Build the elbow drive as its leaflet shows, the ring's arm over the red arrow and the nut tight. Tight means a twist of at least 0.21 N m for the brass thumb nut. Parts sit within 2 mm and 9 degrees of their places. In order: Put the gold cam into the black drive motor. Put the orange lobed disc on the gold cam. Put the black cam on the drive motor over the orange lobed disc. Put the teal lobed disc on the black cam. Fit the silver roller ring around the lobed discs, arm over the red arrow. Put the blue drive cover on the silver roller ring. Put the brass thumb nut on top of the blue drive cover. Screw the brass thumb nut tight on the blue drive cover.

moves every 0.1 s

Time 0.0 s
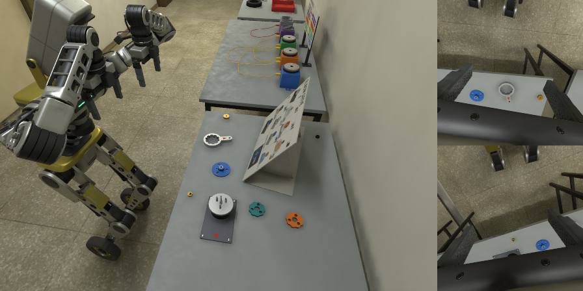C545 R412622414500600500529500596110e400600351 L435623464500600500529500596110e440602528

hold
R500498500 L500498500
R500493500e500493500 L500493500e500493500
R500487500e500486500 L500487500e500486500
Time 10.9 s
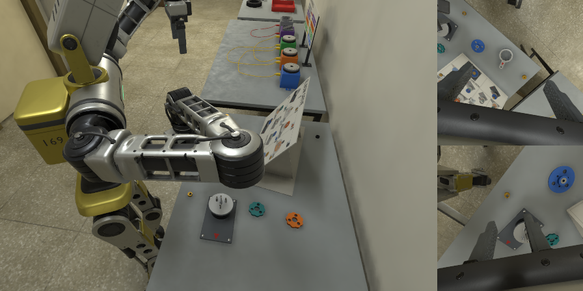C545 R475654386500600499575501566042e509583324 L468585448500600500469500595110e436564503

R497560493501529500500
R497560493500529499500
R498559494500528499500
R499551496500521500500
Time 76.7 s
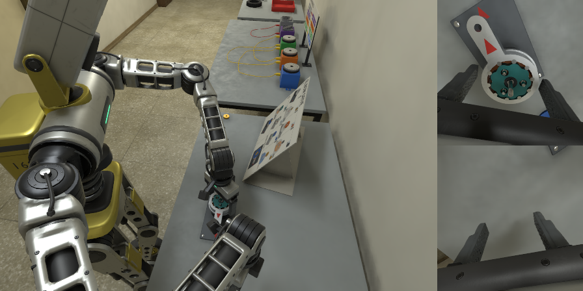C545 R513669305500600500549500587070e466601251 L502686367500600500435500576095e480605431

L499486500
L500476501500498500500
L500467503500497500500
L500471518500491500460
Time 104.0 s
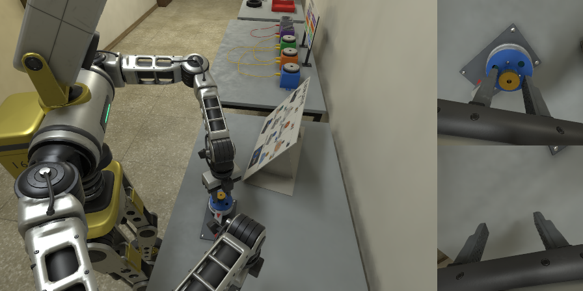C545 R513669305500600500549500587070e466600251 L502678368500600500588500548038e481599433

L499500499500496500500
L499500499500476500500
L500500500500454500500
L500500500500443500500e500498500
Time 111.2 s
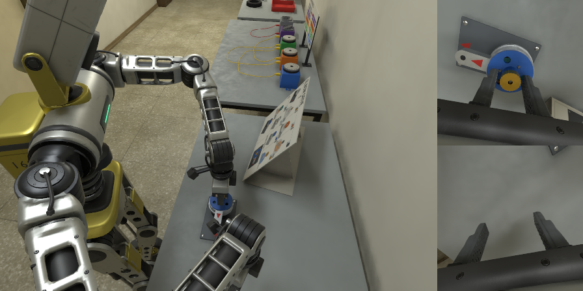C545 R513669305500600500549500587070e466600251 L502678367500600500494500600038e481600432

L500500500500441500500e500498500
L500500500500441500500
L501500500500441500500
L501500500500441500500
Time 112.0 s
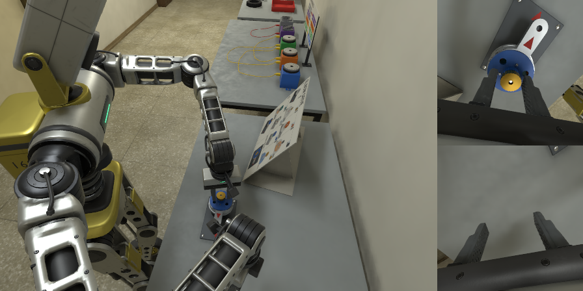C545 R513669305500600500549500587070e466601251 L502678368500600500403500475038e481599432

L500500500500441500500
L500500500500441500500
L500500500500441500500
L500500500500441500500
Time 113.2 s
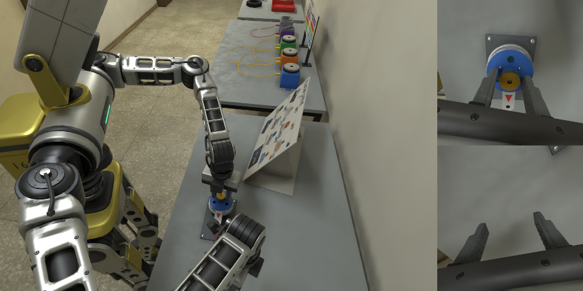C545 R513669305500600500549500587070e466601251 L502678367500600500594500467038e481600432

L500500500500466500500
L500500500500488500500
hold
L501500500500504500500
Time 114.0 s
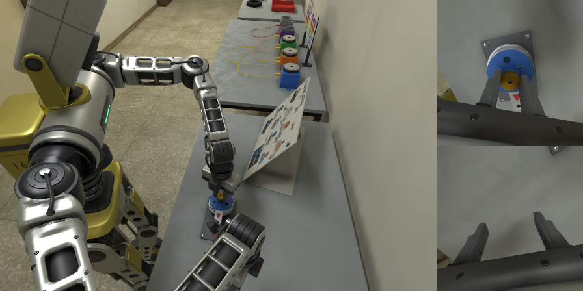C545 R513669305500600500549500587070e466601251 L502678367500600500576500435028e481600432

L501500500500559500500
L501500500500560500500
L501500500500560500500
L501500500500560500500
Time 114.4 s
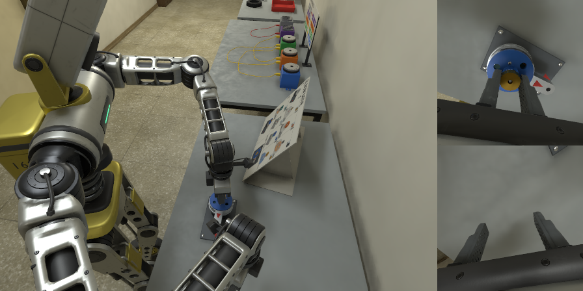C545 R513669305500600500549500587070e466601251 L502678368500600500498500400028e481600432

L501500500500560500500
L501500500500560500500
L501501500500560500500
L501501500500560500500
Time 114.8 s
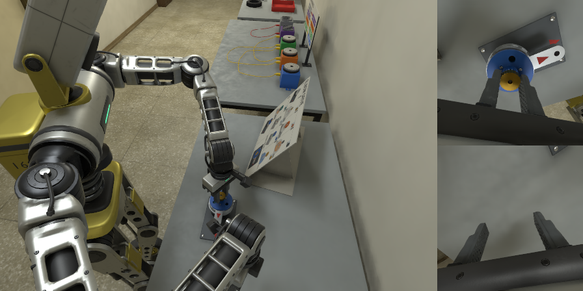C545 R513669305500600500549500587070e466601251 L502678368500600500421500439028e481600433

L501501500500560500500
L501501500500560500500
L501501500500560500500e501496497
L501501499500560500500
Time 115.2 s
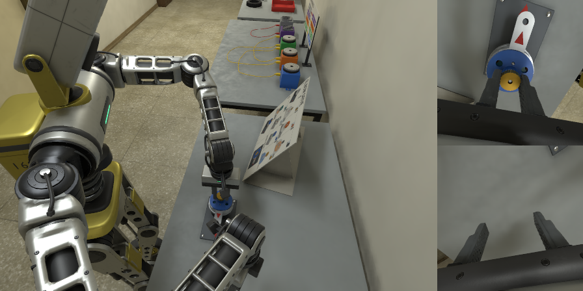C545 R513669305500600500549500587070e466601251 L502678368500600500403500522028e481599432

L500501499501560500500
L500501499500560500500
L500501499500560500500
L500501500500560500500
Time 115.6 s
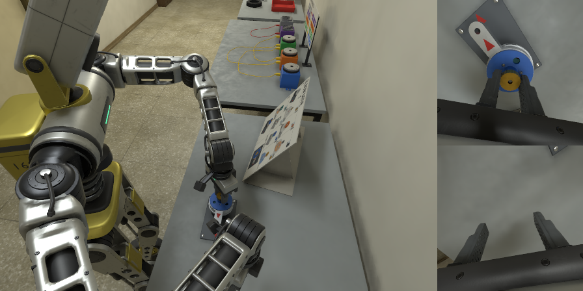C545 R513669305500600500549500587070e466601251 L502678367501600500456500590028e481599432

L501501500500559500500
L501501500500559500500
L501501500500559500500
L501501500501559500500
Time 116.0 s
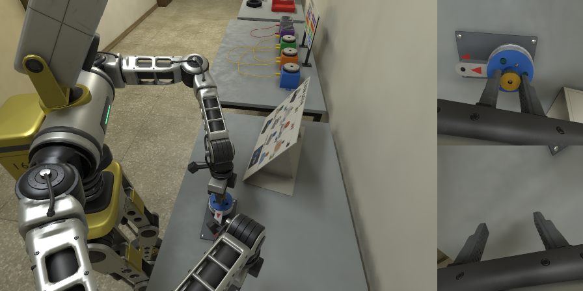C545 R513669305500600500549500587070e466601251 L502678367500600500542500591028e481599433

L500501500501559500500
L500501500500555500500
L501501500500535500500
L501501500500513500500
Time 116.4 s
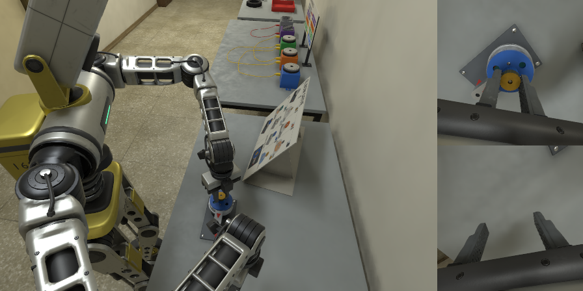C545 R513669305500600500549500587070e466601251 L502678367500600500588500548028e481600432

hold
hold
L501501500500500500514
L501501500500500500510
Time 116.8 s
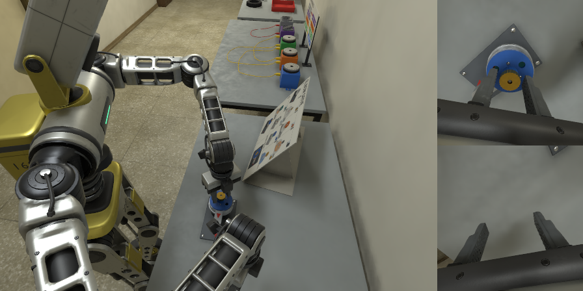C545 R513669305500600500549500587070e466601251 L502678367500600500588500547040e481600432

hold
hold
L499499500500496500500
L500499500500476500500
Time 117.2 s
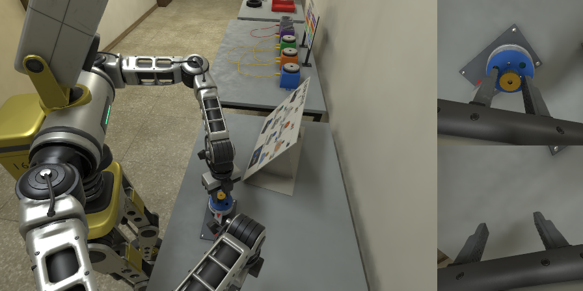C545 R513669305500600500549500587070e466601251 L502678367500600500585500553038e481600432

L500500500500456500500
L500500500500446500500e500497499
L500500500500444500500
L500500500500444500500
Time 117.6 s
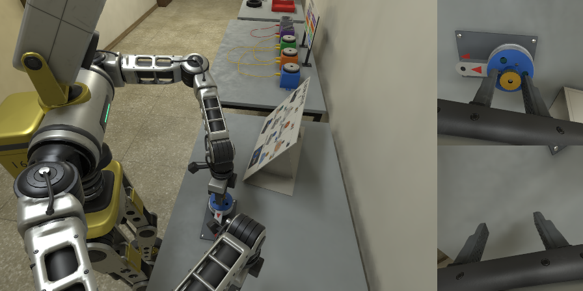C545 R513669305500600500549500587070e466600251 L502678367500600500521500598038e481599432

L500501500500444500500
L500500500500444500500
L500500500500444500500
L500500500500444500500
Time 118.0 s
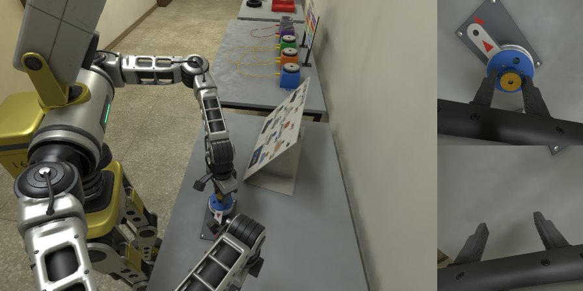C545 R513669305500600500549500587070e466600251 L502678367500600500442500581038e481600432

L500500500500444500500
L500500500500444500500e500499500
L500500500500444500500
L500500500500444500500
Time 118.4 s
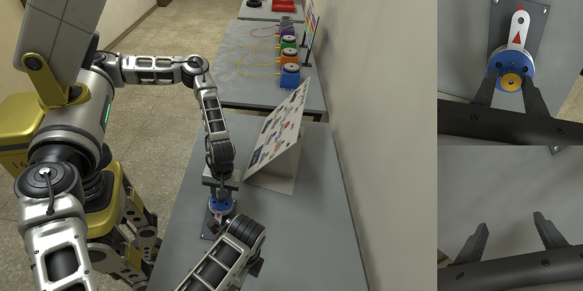C545 R513669305500600500549500587070e466600251 L502678367500600500401500511038e481600432

L500500500500444500500
L500500500500444499500
L499500500500444499500e501497498
L499500500500445500500
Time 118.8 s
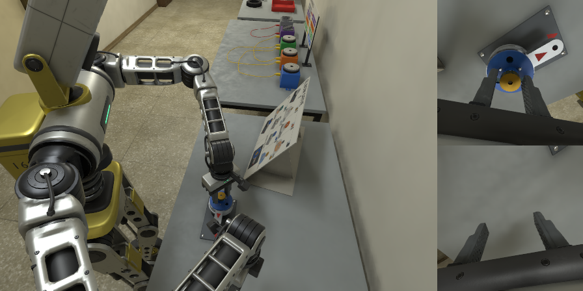C545 R513669305500600500549500587070e466601251 L502678367500600501425501433038e481600432

L500500500500445500500
L501499500500444500500
L500500500500447500462
L500500500500467500500
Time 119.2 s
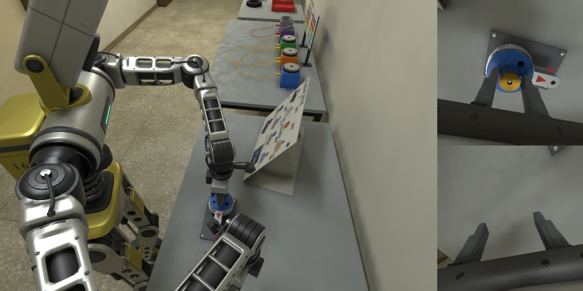C545 R513669305500600500549500587070e466601251 L502678368500600501493501400028e481600432

hold
L500500500500498500500
L500500500500503500500
L500500500500523500500
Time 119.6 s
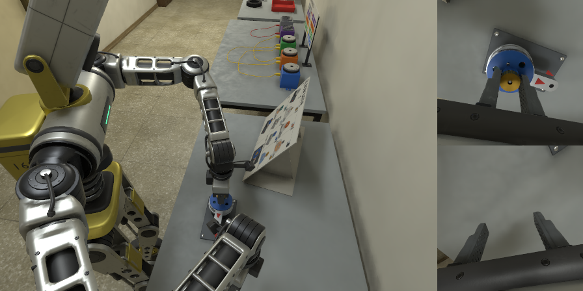C545 R513669305500600500549500587070e466601251 L502678368500600501492501400028e481600432

L500500500500543500500
L500500500500552500500
L500500500500553500500
L500501500500554500500
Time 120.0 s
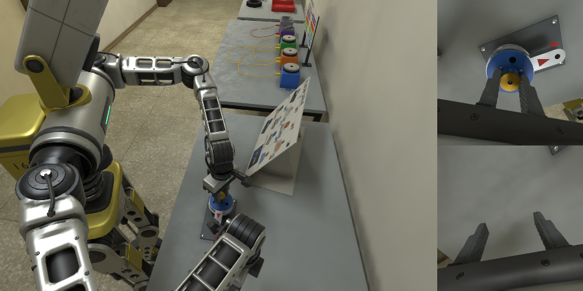C545 R513669305500600500549500587070e466601251 L502678367500600501425501434028e481600432

L500501500500554500500
L500501500500554500500
L500501500500554500500
L500501500500554501500
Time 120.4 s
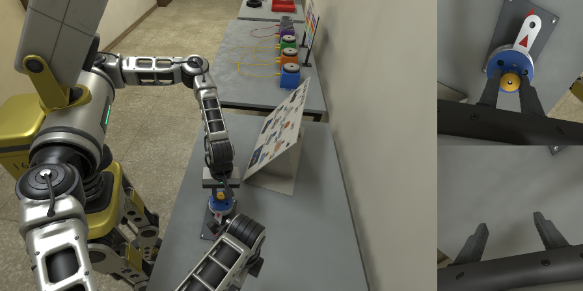C545 R513669305500600500549500587070e466601251 L502678367500600500400500509028e481600432

L500501500500554501500
L500501500500554500500
L500501500500554500500e500497499
L501501500500554500500
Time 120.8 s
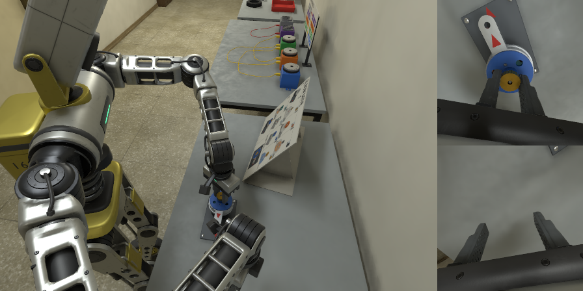C545 R513669305500600500549500587070e466601251 L502678367500600500437500577028e481600432

L501501500500552500500
L501500500500539500500
L500500500501525500500
L500500500500515500500
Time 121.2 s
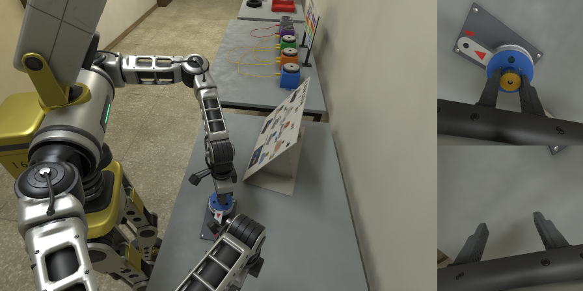C545 R513669305500600500549500587070e466601251 L502678367500600500482500598028e481599432

L500500500500509500500
L500500500500505500500
hold
hold
L500500500500501500500
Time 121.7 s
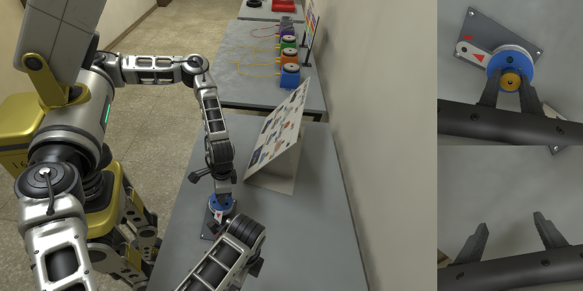C545 R513669305500600500549500587070e466600251 L502678367500600500488500599028e481599432

L500500499500504500500
L500500499500509500500
L500500499500513500500
L500500500500513500500
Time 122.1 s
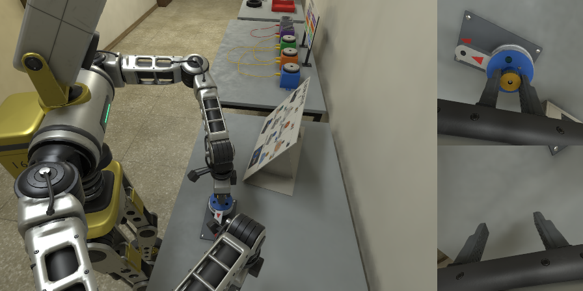C545 R513669305500600500549500587070e466600251 L502678367500600500498500600028e481599432

L500500499500510500500
L500500500500506500500
hold
L500500499500502500500
hold
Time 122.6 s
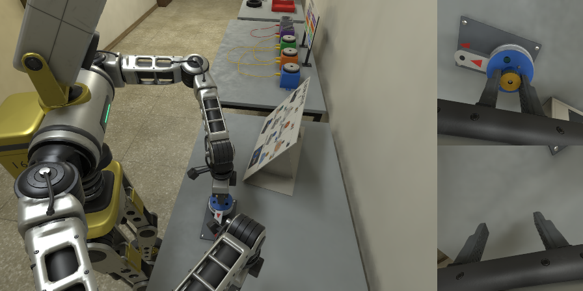C545 R513669305500600500549500587070e466600251 L502678367500600500506500600028e481599432

L500500499500502500522
hold
hold
hold
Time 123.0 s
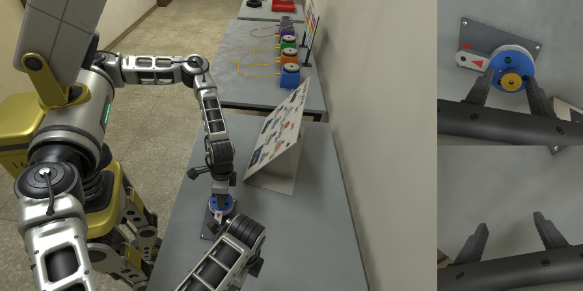C545 R513669305500600500549500587070e466600251 L502678367500600500508500600050e481599432

L500499501
L500492501
L499483501
L496478502
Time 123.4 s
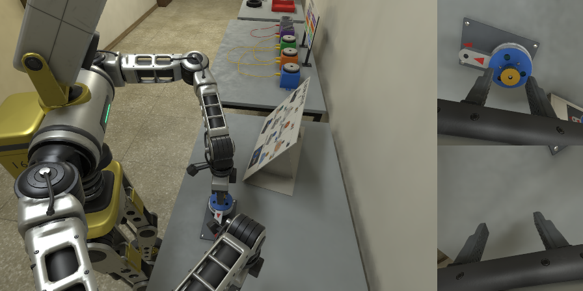C545 R513669305500600500549500587070e466600251 L501674367500600500508500600050e481597433

L492476505500500500530
L487471508
L482468511
L482472511
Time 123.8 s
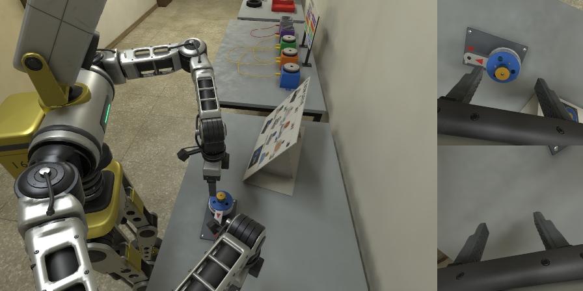C545 R513669305500600500549500587070e466600251 L495661371501600500508500600080e480590439

L484478509
L489485506
L494491504
L497497502
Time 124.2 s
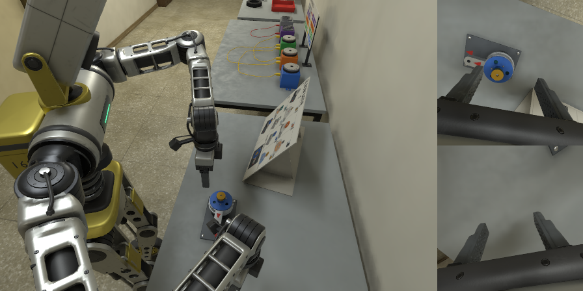C545 R513669305500600500549500587070e466600251 L491655374501600500508500600080e478585443

hold
L500500500
hold
hold
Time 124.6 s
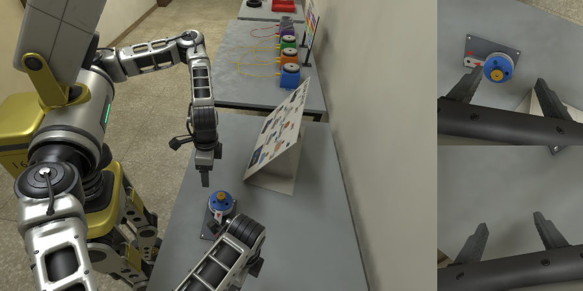C545 R513669305500600500549500587070e466600251 L491655374500600500508500600080e478585443

hold
hold
hold
hold
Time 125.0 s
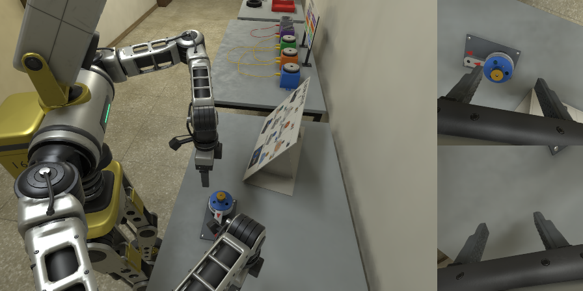C545 R513669305500600500549500587070e466600251 L491655374500600500508500600080e478585443

done
